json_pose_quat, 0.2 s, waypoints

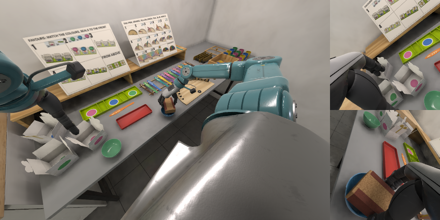R 383 -451 862, 0 1 -100, 66 75 0, 56, tips 16 10 124, 21 81 126, 4 81 125. L 437 -38 1119, 0 0 -100, -100 0 0, 96, tips 15 12 123, 21 -106 124, 4 -106 125. Base. Head -53 49. Camera 117 -62 1357, 39 -52 -76, -80 -60 0
{"right": {"position": [0.383, -0.451, 0.862], "rotation": [0.001, -0.353, -0.936, -0.003], "gripper": 0.056, "thumb": [0.016, 0.010, 0.124], "index": [0.021, 0.081, 0.126], "middle": [0.004, 0.081, 0.125]}, "left": {"position": [0.437, -0.038, 1.119], "rotation": [0.000, 0.707, -0.707, 0.000], "gripper": 0.096, "thumb": [0.015, 0.012, 0.123], "index": [0.021, -0.106, 0.124], "middle": [0.004, -0.106, 0.125]}, "base": [0.000, 0.000, 0.000], "head": [-0.925, 0.860]}

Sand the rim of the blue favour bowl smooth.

{"right": {"position": [0.380, -0.450, 0.861], "rotation": [0.002, -0.359, -0.933, -0.002], "gripper": 0.042, "thumb": [0.017, 0.038, 0.119], "index": [0.020, 0.063, 0.122], "middle": [0.004, 0.070, 0.123]}, "left": {"position": [0.436, -0.038, 1.119]}}
